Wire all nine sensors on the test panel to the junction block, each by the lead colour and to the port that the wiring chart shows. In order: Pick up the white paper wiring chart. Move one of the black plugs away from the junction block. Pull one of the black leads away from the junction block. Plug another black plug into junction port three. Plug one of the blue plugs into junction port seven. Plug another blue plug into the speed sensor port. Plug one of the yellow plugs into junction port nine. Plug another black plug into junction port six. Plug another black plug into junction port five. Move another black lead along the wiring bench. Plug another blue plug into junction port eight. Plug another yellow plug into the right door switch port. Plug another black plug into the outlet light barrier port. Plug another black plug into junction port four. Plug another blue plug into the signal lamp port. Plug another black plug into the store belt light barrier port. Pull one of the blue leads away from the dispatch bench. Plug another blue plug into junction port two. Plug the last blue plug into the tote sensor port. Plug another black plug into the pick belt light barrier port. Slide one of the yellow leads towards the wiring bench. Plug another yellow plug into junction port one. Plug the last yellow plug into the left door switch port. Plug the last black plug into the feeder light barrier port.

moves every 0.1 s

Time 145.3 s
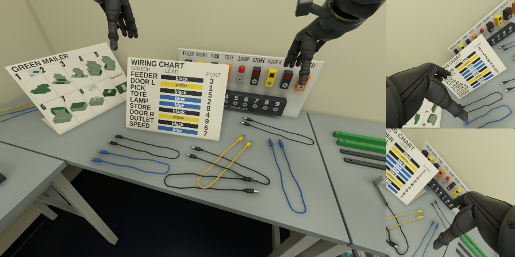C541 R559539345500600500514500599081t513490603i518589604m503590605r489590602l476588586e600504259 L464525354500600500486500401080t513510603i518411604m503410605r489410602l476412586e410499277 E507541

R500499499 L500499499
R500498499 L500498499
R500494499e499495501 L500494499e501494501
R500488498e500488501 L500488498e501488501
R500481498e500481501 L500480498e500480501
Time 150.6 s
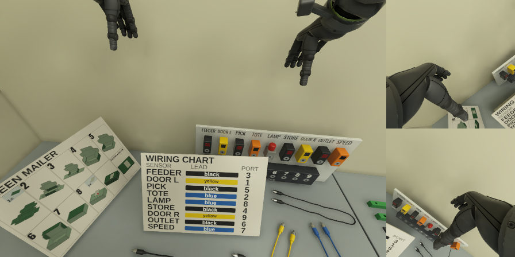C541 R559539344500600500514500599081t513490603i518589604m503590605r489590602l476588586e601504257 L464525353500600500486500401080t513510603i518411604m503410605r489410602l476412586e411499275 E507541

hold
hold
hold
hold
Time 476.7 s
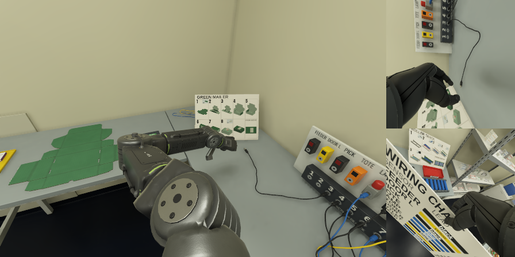C534 R570555051483598510586519453000t512534604i517543605m504543605r489542602l477541591e506522108 L541638407504577563400500507014t512479604i513442605m505464562r492466556l482467550e459585339 E586534

R500478501e509490506 L438508508516470501500e483564439
R501478501e510492505 L442509507518472504500e496563440
R501479501t502529484m500495497r501497499l500499500 L445509507520474506500
R500479501 L449509506521476508500
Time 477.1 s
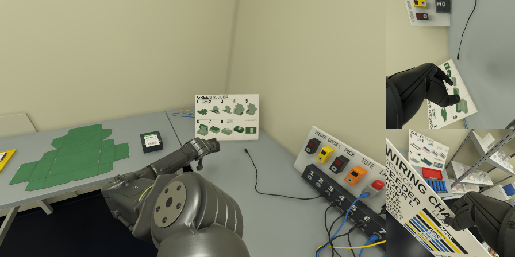C534 R570548051484598510586519453000t512534604i517543605m504543605r489542602l477541591e510519110 L520640410480563575403500474014t512479604i513442605m505464562r492466556l482467550e455605320 E586534

R500479501 L453509506522477509500
R499480501 L461509504520480509500
R499482501e513490507 L470508503516484508500
R500487502e510490507 L481506502510490506500
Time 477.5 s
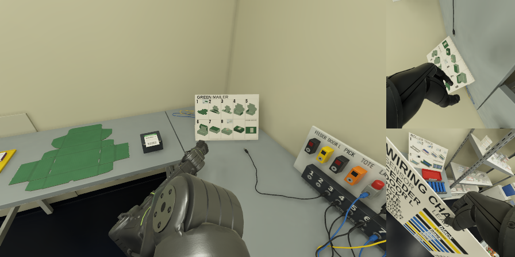C534 R570542051484598510586519453000t512534604i517543605m503543604r489541602l477540591e513517112 L504641412457543579412500452014t512479604i513442605m505464562r492466556l482467550e463620305 E586534

Re506493505
L497503501
hold
R498498501
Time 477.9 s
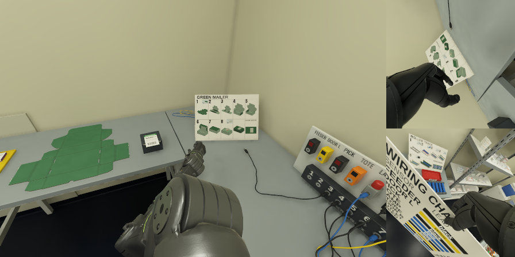C534 R570540051484598510586519453000t512534604i517543605m503543604r489541602l477540591e515515113 L502642412452538579414500448014t512479604i513442605m505464562r492466556l482467550e466623302 E586534

hold
hold
hold
L501502501
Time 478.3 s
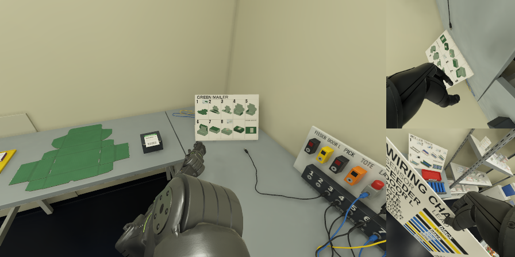C534 R570540051484598510586519453000t512534604i517543605m503543604r489541602l477540591e515515113 L502642412452538579414500448014t512479604i513442605m505464562r492466556l482467550e466623302 E586534

hold
Rm501494497r501496498
hold
hold
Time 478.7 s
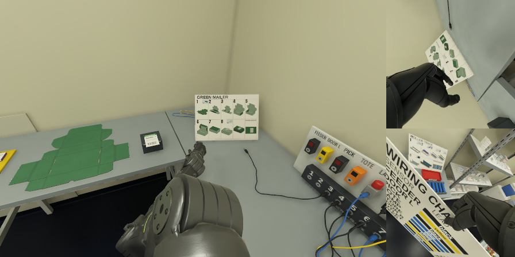C534 R570540051484598510586519453000t512533604i517543605m504543604r489541602l477540591e515515113 L502643412452538579414500448014t512479604i513442605m505464562r492466556l482467550e467623302 E586534

B500502500
Rm500495497 B500509503
B499521506
L500503504500500500500 B499535510
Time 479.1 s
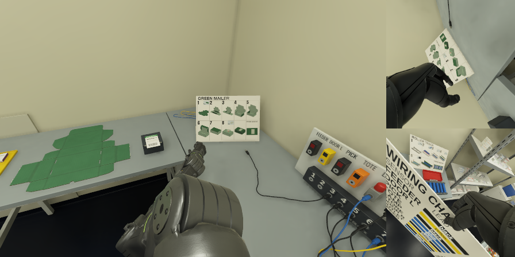C534 R570541052483598511586520453000t512533604i517543605m504543604r489541602l477540591e514515116 L502642413452537579414500448014t512479604i513442605m505464562r492466556l482467550e466624305 E586534

B498546514
L499505507 B498555517
B497561518
B497563518
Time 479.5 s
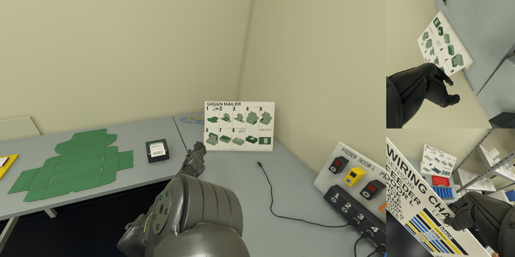C534 R570540052483598510586519453000t512533604i517543605m504543604r489541602l477540591e514515117 L502643413452537579414500448014t512479604i513442605m505464562r492466556l482467550e466624306 E586534

B497561518
B498556517
B498549514
B499539511
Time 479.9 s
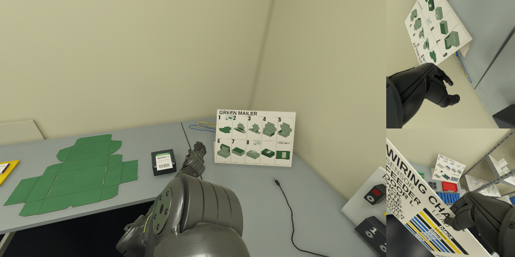C534 R570540051484598510586519453000t512533604i517543605m504543604r489541602l477540591e515515112 L502643412452538579414500448014t512479604i513442605m505464562r492466556l482467550e467624301 E586534

B499527508
B500513504
B502507503
B507511506
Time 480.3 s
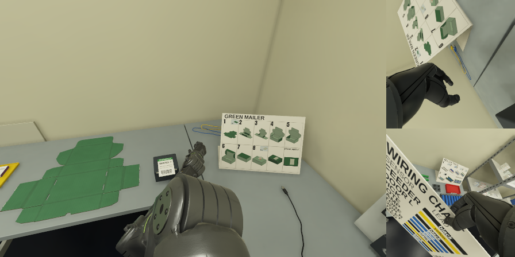C534 R570540051484598510586519453000t512533604i517543605m504543604r489541602l477540591e515515111 L502643411452538579414500448014t512479604i513442605m505464562r492466556l482467550e467624300 E586534

B512521511
B517532516
B522541521
B526549525
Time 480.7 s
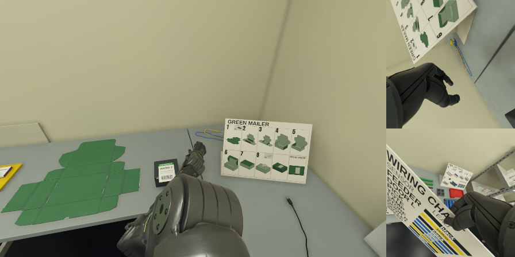C534 R570540053484598510586519453000t512533604i517543605m504543604r489541602l477540591e514514115 L502642414452537579414500448014t512479604i513442605m505464562r492466556l482467550e468624305 E586534

B529554528
B531558530
B532559530
B531559530
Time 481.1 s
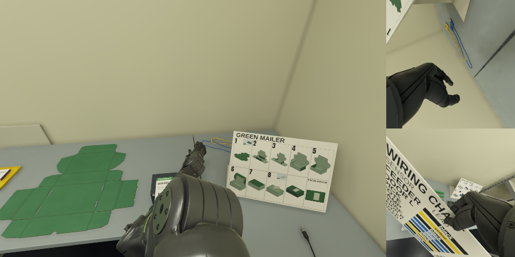C534 R570540052483598510586519453000t512533604i517543605m504543604r489541602l477540591e515515113 L502643412452537579414500448014t512479604i513442605m505464562r492466556l482467550e467624302 E586534

B530557529
B528554528
B526548525
B522540521
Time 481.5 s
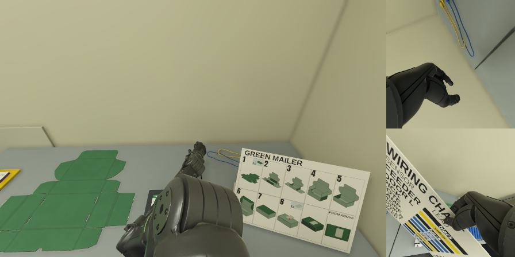C534 R570540051483598510586519453000t512533604i517543605m504543604r489541602l477540591e514515112 L502643412452538579414500448014t512479604i513442605m505464562r492466556l482467550e466624300 E586534

B517531516
B512522511
B506511506
hold
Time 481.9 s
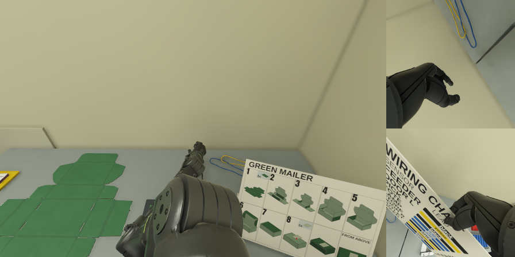C534 R570539051483598510586519453000t512533604i517543605m504543604r489541602l477540591e514515111 L502643411452538579415500448014t512479604i513442605m505464562r492466556l482467550e466623300 E586534

hold
hold
hold
hold
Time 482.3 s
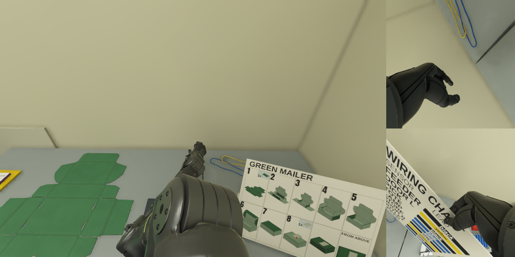C534 R570540051484598510586519453000t512533604i517543605m504543604r489541602l477540591e515515114 L502642412452537579414500448014t512479604i513442605m505464562r492466556l482467550e467624302 E586534

hold
hold
hold
hold
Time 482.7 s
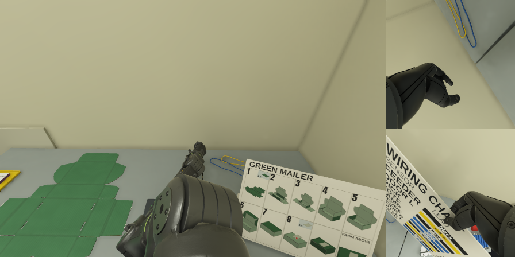C534 R570540051484598510586519453000t512533604i517543605m504543604r489541602l477540591e515515113 L502643412452537579414500448014t512479604i513442605m505464562r492466556l482467550e467624301 E586534

hold
hold
hold
L509507503498500498500t500497500i500503500
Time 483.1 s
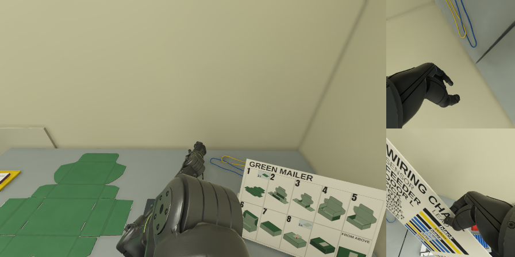C534 R570540051484598510586519453000t512533604i517543605m504543604r489541602l477540591e515515113 L502643412452537579414500448014t512479604i513442605m505464562r492466556l482467550e467624302 E586534

L518514505496500497500t500495500i500505500
L530522507493499495500
L537527508491499493500t501496499i501505499l500500499
L542530509490499492500t501487496i502513496m500500499r500500498l500500498
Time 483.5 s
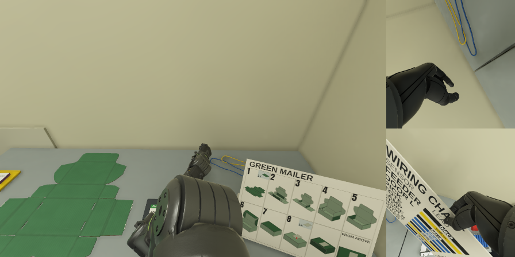C534 R570540051484598510586519453000t512533604i517543605m504543604r489541602l477540591e515515113 L511649414453545576415501447006t512474604i513447605m505464562r492466556l482467550e474626305 E586534

L543531510489500492500t500498499i500503499m500500501r500500499l500501500
L543532510489500492500t501493498i501507498m500500499r500500499l500500499
L542531509490500492500t500506502i499493502m500500501r500500501l500500501
L536527508491500493500t500500501i500500501
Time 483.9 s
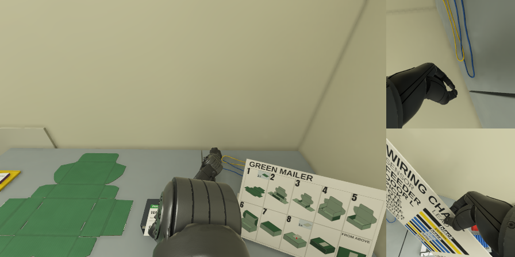C534 R570540051483598510586519453000t512533604i517543605m504543604r489541602l477540591e515515113 L525660416457558570415502447000t513468602i514454603m505464561r492466554l482467549e486627311 E586534

L530521506493500494500t499506502i499494502
L518513504
hold
L501502501499500499500
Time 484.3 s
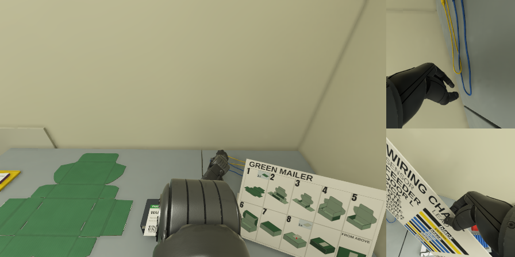C534 R570540051483598510586519453000t512533604i517543605m504543604r489541602l477540591e514515113 L533666418460564566416503446004t512473604i513448605m505464562r492466555l482467550e492627315 E586534

L499500500
Ri498479488r501495498
hold
L498504502
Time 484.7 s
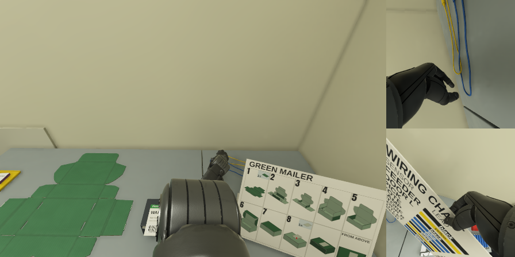C534 R570540051484598510586519453000t512533604i518543605m504543604r489541602l477540591e515515113 L533666418461564566416503446005t512474604i513448605m505464562r492466555l482467550e492627315 E586534

L496511505
Ri497480489r501497498 L494517507
L494520507
L495520505
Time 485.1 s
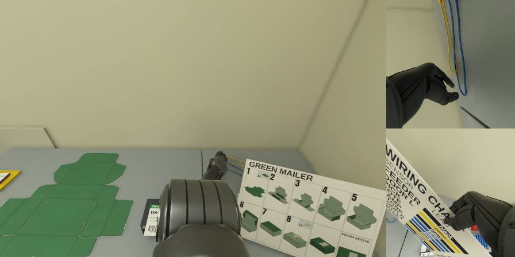C534 R570540051483598510586519453000t512533604i518544605m504543604r489541602l477540591e514515113 L532670419460564566416503446005t512474604i513448605m505464562r492466555l482467550e494626316 E586534

Rr502495498 L497518503
L498514501
hold
hold
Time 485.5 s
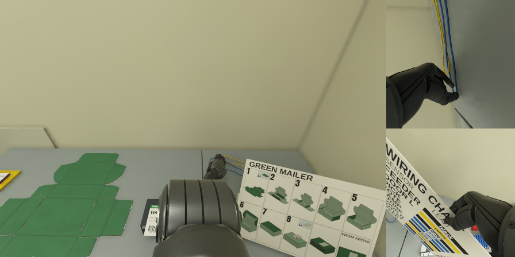C534 R570540051483598510586519453000t513533604i518544605m504543604r490541602l477540591e514515113 L531675420461564566416503446005t512474604i513448605m505464562r492466555l482467550e496626316 E586534

L499501501
hold
hold
hold
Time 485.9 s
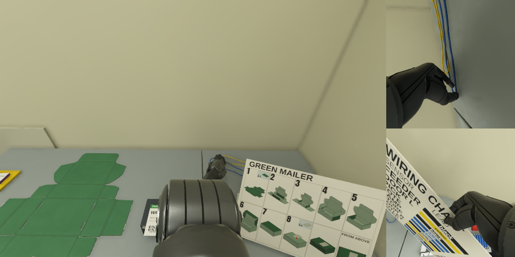C534 R570540051483598510586519453000t513533604i518544605m504543604r490541602l477540591e515515113 L531676420460564566416503446005t512474604i513448605m505464562r492466555l482467550e496626316 E586534

hold
L499500500
hold
hold
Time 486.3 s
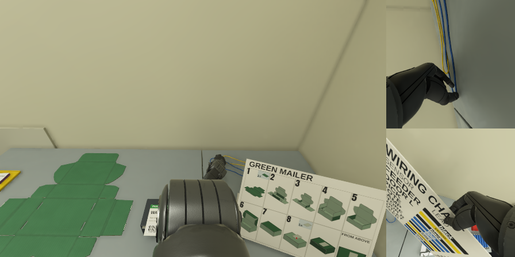C534 R570540051483598510586519453000t513533604i518544605m504543604r490541602l477540591e514515113 L531676420461564566416503446005t512474604i513448605m505464562r492466555l482467550e496626316 E586534

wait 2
L499501501
hold
Lt500497500i500502500
Lt500495500i500504500
Li500504500
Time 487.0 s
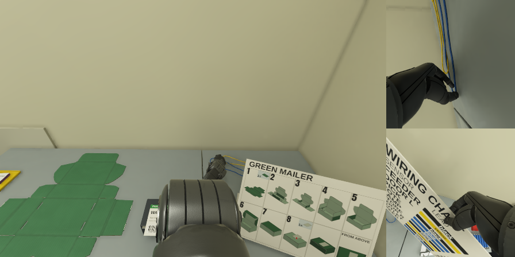C534 R570540051483598510586519453000t513533604i518544605m504543604r490541602l477540591e514515113 L531676420460564566416503446003t512473604i513449605m505464562r492466555l482467550e496626316 E586534

Lt500495500i500505500
Lt500496500i500505500
Lt500496500i501505500
Rm500496498r501494497l501500500 Lt500496500i501505499
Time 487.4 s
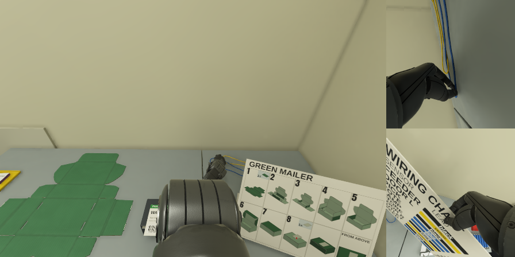C534 R570540051483598510586519453000t513533604i518544605m504543604r490541602l477540591e514515113 L531676420460564566416503446000t512467605i514455606m505464562r492466555l482467550e496626316 E586534

Lt500495500i501506499
Lt500494500
Lt500493499
Li501506498
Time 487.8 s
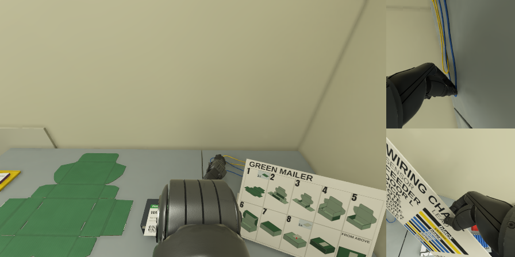C534 R570540051483598510586519453000t513533604i518544605m504543604r489541602l478540591e515515113 L531676420460564566416503446000t512464606i514456606m505464562r492466555l482467550e496626316 E586534

Lt501492498i501507498
Lt501489496i502511496m500500498r500500498l500500498
Lt501489496m500500497l501500498
Lt501489496i502511496r500500497
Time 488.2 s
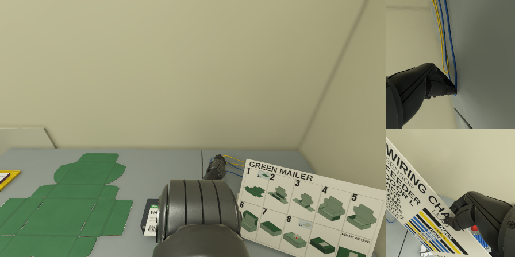C534 R570540051483598510586519453000t513533604i518544605m504543604r489541602l478540591e514515113 L531676420460564566416503446000t512463605i514456606m505463561r492466554l482467549e496626316 E586534

Lm500500497l501500498
Lm500500497r500500498
L495500500r500500498l500500498
L490498500m500500497r500500498l500500498
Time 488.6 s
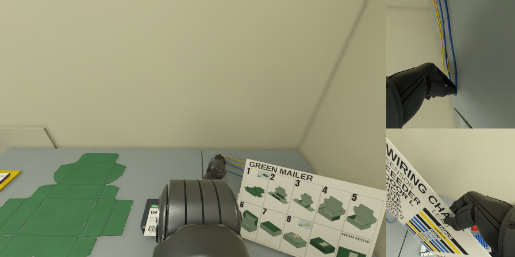C534 R570540051483598510586519453000t513533604i518544605m504543604r489541602l478540591e514515113 L531676420461564566416503446000t511462605i515456606m505463557r492466552l483467547e496626316 E586534

L482496498500500501500r500500498
L475495496501500502500r500499498l500499498
L470494494502500503500m500499498
L468493493503500503500
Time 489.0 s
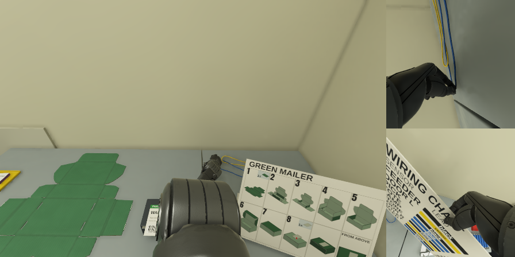C534 R570540051483598510586519453000t513533604i518544605m504543604r489541602l478540591e514515113 L524674418459563566416502446000t510462605i515456606m505463555r492466549l482466544e489626314 E586534

L469493493502500504500r500499499
L471494493502500504500l500499500
L479496495t503496499i500505498m500501501r500499500
L488498497t503499499i500504499m500501503r500500502l500500502
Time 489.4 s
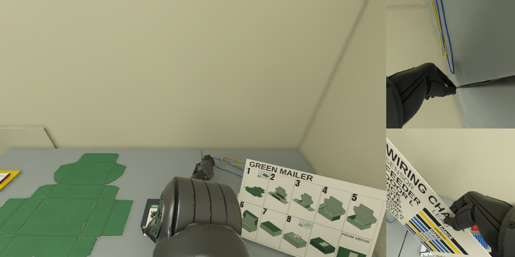C534 R570540051484598510586519453000t513533604i518544605m504543604r489541602l478540591e515515113 L515672416457559568415500447000t510463605i515456606m505462554r492465548l482465544e481626311 E586534

Lm500501505r500501504l500501503
Lt503497498l501501503
Lt502496499m500500503
Lt502495498i501504498r500500501
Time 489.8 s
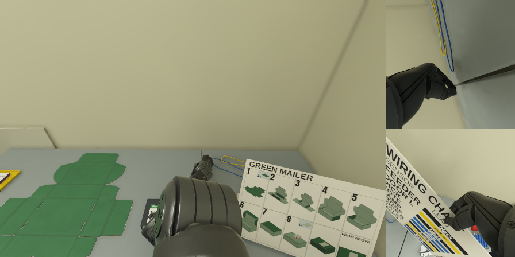C534 R570540051484598510586519453000t513533604i518544605m504543604r489541602l478540591e515515113 L513671415457559568416500446000t511465605i514457606m505464559r492466552l482466547e480626310 E586534

Li501505498
Rt502529484i497479488r502493496l499500500 Lm500500499
L503500503500499499500t502496499i501503499
L509500506500498499500t502502499i500498500m500500501r500500501l500500501
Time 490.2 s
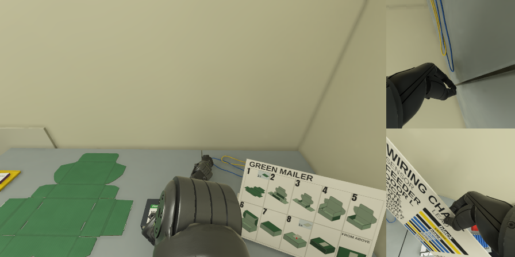C534 R570540051484598510586519453000t513533604i518544605m504543604r490540602l477540591e515515113 L514671416457559568416500446000t511465604i515457605m505463559r492466553l483466547e480626310 E586534

L516499509499497498500t501509500i498491501m500500503r500500502
Rr501495497 L520499510498497497500t501510500i498490500l500500501
L522499511498497497500m500500502l500500501
L522499511498497497500r500500501l500500501
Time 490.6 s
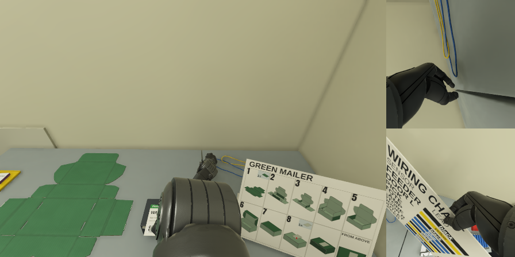C534 R570540051483598510586519453000t513533604i518544605m504543604r491540602l477540591e515515113 L520671418456561566418501443005t512474604i514448605m505463562r492466554l482466549e487627313 E586534

L521500510498497497500i499499500
L521501509499497497500l500501501
L517504507499498498500
L513508504
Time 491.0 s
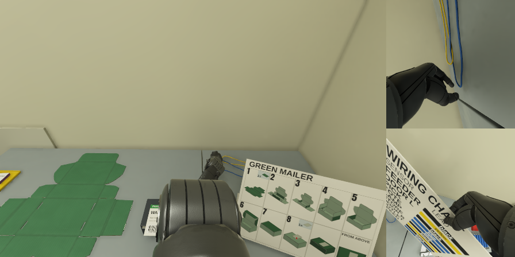C534 R570540051484598510586519453000t513533604i518544605m504543604r491541602l477540591e515515113 L527671421456564563420503440007t512475604i513447606m505464562r492466555l482467550e495626316 E586534

L508511502t500499500
L504512501
L501510500
hold
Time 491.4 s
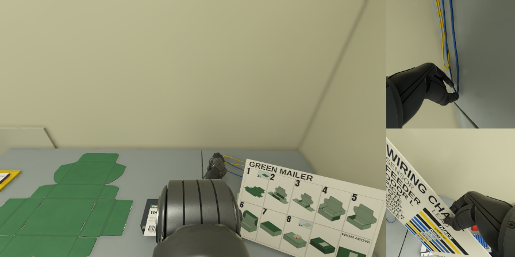C534 R570540051483598510586519453000t513533604i518544605m504543604r491541602l477540591e514515113 L529675421456564563420503440006t512474604i513447606m505464562r492466555l482467550e499626317 E586534

L499503500
hold
hold
hold
